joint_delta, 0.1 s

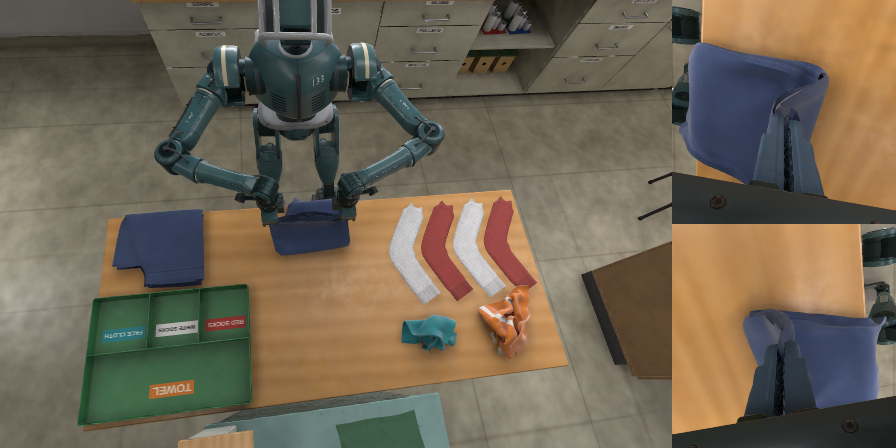R joints 83 33 -81 98 -95 96 -25, 462 -117 183, 0 0 -100, -100 0 0, 4. L joints 89 34 -90 99 -91 90 -26, 463 124 175, 0 0 -100, 100 -1 0, 3. Torso joints 413. Base. Camera 957 -53 1323, -37 12 -92, 12 99 8

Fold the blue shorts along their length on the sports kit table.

R500500500499501501500496 L500500500500500501500502 B500500500
